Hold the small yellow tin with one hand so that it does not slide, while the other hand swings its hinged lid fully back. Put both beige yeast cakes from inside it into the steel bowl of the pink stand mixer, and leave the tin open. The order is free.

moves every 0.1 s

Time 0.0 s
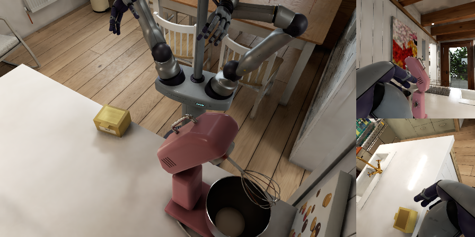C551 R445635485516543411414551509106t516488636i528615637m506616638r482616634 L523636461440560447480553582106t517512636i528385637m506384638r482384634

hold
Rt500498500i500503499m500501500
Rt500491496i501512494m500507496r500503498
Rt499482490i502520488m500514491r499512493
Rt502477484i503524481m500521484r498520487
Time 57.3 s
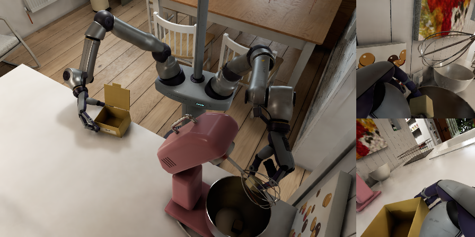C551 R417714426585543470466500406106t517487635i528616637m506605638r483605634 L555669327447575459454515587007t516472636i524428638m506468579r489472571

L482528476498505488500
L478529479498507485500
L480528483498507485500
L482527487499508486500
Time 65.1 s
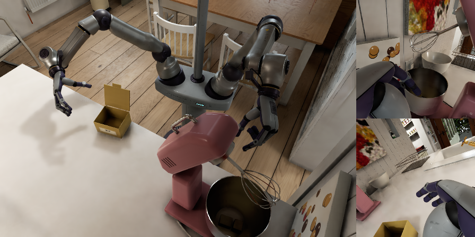C551 R396693435585543470466501406106t516476629i530626631m505627631r481627627 L549662360442577472466508594022t516480636i525419638m505464598r489469588

done
